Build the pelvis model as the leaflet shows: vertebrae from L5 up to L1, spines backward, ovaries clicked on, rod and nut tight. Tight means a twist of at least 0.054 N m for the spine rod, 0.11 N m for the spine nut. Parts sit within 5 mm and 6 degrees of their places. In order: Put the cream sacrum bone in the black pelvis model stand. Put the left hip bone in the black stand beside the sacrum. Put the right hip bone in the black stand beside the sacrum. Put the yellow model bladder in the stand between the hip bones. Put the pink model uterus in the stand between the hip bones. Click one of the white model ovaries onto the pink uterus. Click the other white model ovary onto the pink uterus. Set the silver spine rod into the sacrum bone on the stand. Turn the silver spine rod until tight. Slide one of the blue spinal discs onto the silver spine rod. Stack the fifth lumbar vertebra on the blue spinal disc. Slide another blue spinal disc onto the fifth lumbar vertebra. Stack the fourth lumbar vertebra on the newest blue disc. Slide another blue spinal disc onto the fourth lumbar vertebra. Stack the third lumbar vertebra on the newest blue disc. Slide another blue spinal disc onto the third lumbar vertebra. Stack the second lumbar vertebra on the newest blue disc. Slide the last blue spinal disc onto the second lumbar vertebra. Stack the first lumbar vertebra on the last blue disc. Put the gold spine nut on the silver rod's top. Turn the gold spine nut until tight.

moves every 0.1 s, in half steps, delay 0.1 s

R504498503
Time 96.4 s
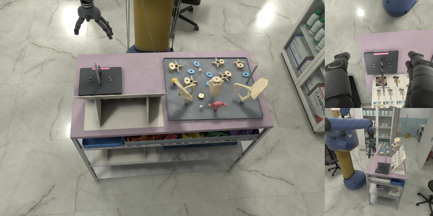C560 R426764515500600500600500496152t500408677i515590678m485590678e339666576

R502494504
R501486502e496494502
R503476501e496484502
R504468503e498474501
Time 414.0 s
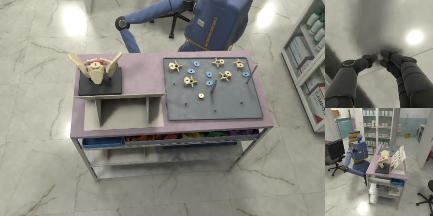C560 R489999574484596476551529581006t500485677i515513678m485513678e448879661

R501488502
R500478500
R499466498
R499462498
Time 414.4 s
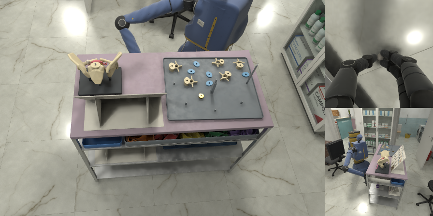C560 R489999574484596476551529581006t500485677i515513678m485513678e447877662

R500466500
R498478501
R498490501
hold
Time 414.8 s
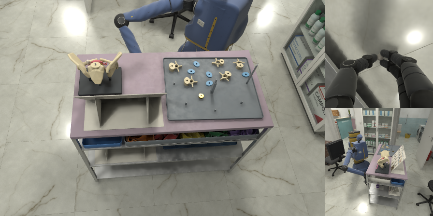C560 R489999574484596476551529581006t500485677i515513678m485513678e446874663

hold
R500494500e501496497
R500490500e500488496
R500484500m500497498e500488500
R503478501e500484500
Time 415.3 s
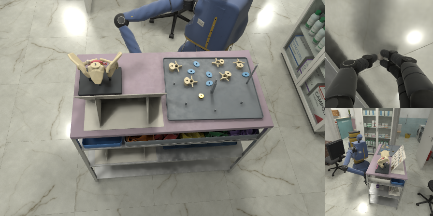C560 R489999574484596476551529581006t500485677i515513678m485513678e446873662

R502470499e500476500
R500464500e500470500
R500458500e499466503
R500454500e499462503
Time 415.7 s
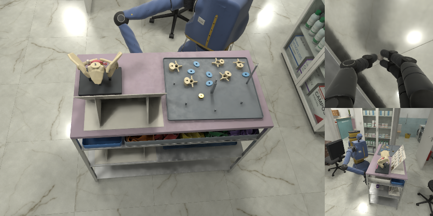C560 R489999574484596476551529581006t500485677i515513678m485513677e446865663

R500448500e499456503
R500448500e499454503
R500448500e499454503
R500450500e500456500
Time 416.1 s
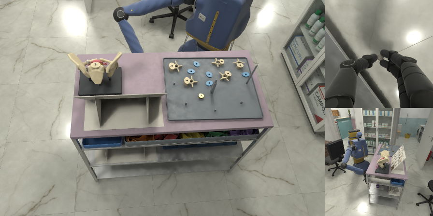C560 R489999574484596475551529581006t500485677i515513678m485513677e446855663

R502452499e500458500
R502452499e500458500
R500454500e501460502
R500454500e501458502
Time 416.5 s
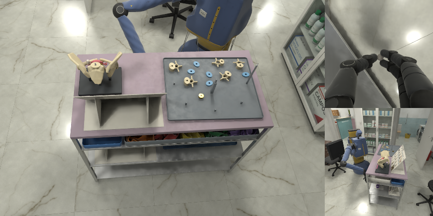C560 R489996574484596476551529581006t500485677i515513678m485513677e446845663

R500454500e500458500
R500456500e500460500
R500454500e499460503
R502450499e499458503
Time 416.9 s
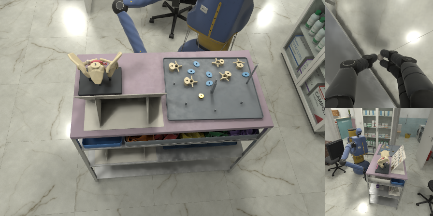C560 R489987574484596476551529581006t500485677i515513678m485513677e446836663

R503454501e500458500
R501454502e500458500
R500454500e499460503
R500456500e501460502
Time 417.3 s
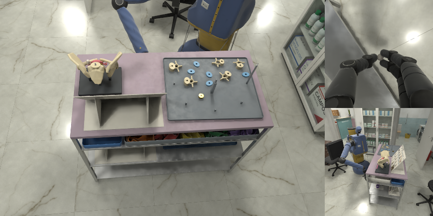C560 R489977574484596476551529581006t500485677i515513678m485513677e446826663

R500456500e500458500
R502450499e500456500
R502452499e501458502
R502452499e501458502
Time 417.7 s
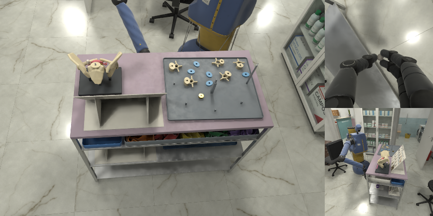C560 R489968574484596476551529581006t500485677i515513678m485513677e446817663

R500452500e501456502
R501452502e501456502
R501450502e499456503
R502450499e499456503
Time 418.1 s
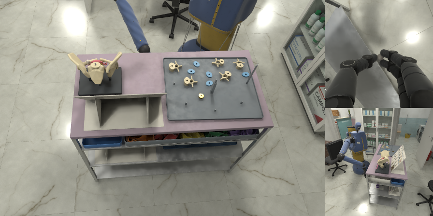C560 R489958574484596476551529581006t500485677i515513678m485513677e446807663

R502450499e500456500
R502454499e500458500
R500452500e499458503
R500452500e499458503
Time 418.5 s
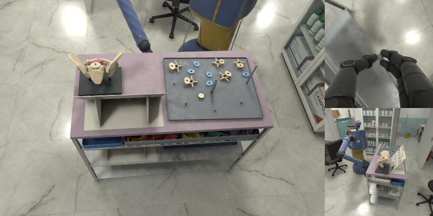C560 R489948574484596476551529581006t500485677i515513678m485513677e446797663

R503454501e500458500
R503456501e500458500
R500454500e499458503
R500450500e499456503
